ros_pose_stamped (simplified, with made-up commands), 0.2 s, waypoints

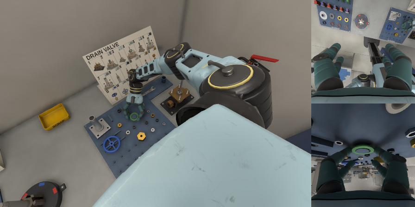R 407 -261 27, -31 59 -74, -88 -47 0, 46, tips 19 -31 131, 19 31 131, -19 31 131, -19 -29 131. L 394 240 641, 0 0 -100, 0 -100 0, 100, tips 19 58 131, 19 -58 131, -19 -58 131, -19 58 131. Base. Head -52 58. Camera 96 -55 727, 32 -42 -85, -79 -61 0
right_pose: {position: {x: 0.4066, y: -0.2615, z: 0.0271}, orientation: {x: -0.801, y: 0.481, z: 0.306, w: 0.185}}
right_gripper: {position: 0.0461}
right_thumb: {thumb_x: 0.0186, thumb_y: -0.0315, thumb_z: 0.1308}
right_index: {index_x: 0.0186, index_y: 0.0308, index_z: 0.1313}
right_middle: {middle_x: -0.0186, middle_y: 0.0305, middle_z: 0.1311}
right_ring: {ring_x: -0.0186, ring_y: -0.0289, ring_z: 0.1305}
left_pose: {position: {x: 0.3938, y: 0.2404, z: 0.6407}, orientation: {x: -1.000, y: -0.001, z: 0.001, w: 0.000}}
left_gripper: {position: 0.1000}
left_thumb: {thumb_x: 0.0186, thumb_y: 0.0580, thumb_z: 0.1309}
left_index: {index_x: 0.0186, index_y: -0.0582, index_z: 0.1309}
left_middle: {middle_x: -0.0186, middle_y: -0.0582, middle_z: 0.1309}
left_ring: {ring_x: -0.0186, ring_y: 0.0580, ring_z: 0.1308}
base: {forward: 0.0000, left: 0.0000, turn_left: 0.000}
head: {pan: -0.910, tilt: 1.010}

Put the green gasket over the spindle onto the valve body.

right_pose: {position: {x: 0.4059, y: -0.2633, z: 0.0556}, orientation: {x: -0.801, y: 0.482, z: 0.303, w: 0.185}}
right_gripper: {position: 0.0311}
right_thumb: {thumb_x: 0.0186, thumb_y: -0.0276, thumb_z: 0.1304}
right_index: {index_x: 0.0186, index_y: 0.0256, index_z: 0.1306}
right_middle: {middle_x: -0.0186, middle_y: 0.0295, middle_z: 0.1311}
right_ring: {ring_x: -0.0186, ring_y: -0.0276, ring_z: 0.1302}
left_pose: {position: {x: 0.3938, y: 0.2400, z: 0.6408}, orientation: {x: -1.000, y: 0.000, z: 0.001, w: 0.000}}
left_gripper: {position: 0.0996}
left_thumb: {thumb_x: 0.0186, thumb_y: 0.0582, thumb_z: 0.1308}
left_index: {index_x: 0.0186, index_y: -0.0578, index_z: 0.1308}
left_middle: {middle_x: -0.0186, middle_y: -0.0578, middle_z: 0.1308}
left_ring: {ring_x: -0.0186, ring_y: 0.0576, ring_z: 0.1307}
base: {forward: 0.0004, left: 0.0000, turn_left: 0.000}
head: {pan: -0.900, tilt: 1.006}
